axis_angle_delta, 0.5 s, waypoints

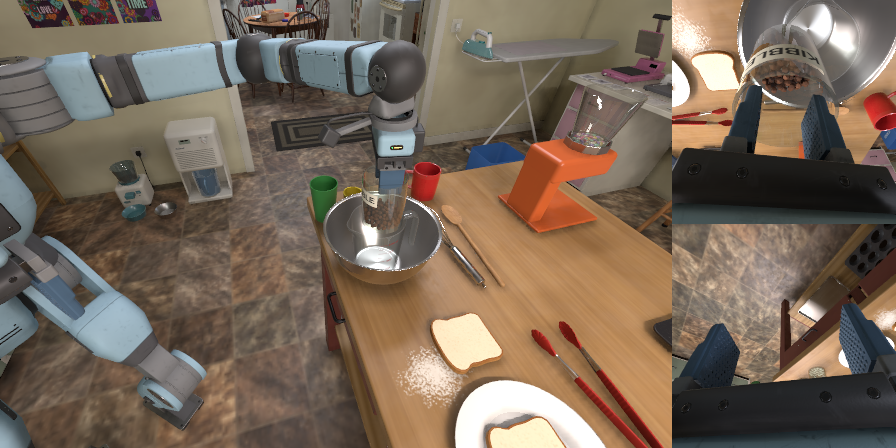R 510 32 358, 0 0 -100, 0 100 0, 94. L 654 507 287, 2 3 -100, -50 87 1, 39. Camera 805 63 592, -37 65 -66, 87 49 -1

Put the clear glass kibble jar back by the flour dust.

right position: 0.0 0.0 0.0
left position: 5.1 -7.2 0.2; rotation: -0.79 -0.61 0.06 0.9; gripper: 5.6
